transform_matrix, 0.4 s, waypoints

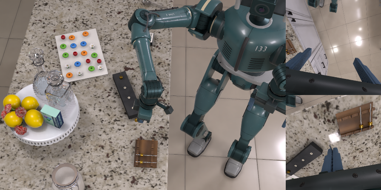R 551 -208 112, 8 -16 -98, 90 44 0, 2. L 434 207 353, 0 0 -100, 0 100 0, 110. Base. Camera 1266 259 1526, -48 -31 -83, -55 84 0
right matrix: -0.429 0.900 0.081 0.551 0.886 0.436 -0.159 -0.208 -0.179 0.004 -0.984 0.112; gripper: 0.002
left matrix: -1.000 -0.001 0.000 0.434 -0.001 1.000 -0.001 0.207 0.000 -0.001 -1.000 0.353; gripper: 0.110
base: 0.000 0.000 0.000

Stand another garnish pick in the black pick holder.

right matrix: -0.358 0.929 -0.090 0.499 0.899 0.370 0.233 -0.275 0.250 0.003 -0.968 0.124; gripper: 0.000
left matrix: -1.000 -0.001 0.000 0.434 -0.001 1.000 0.000 0.207 0.000 0.000 -1.000 0.353
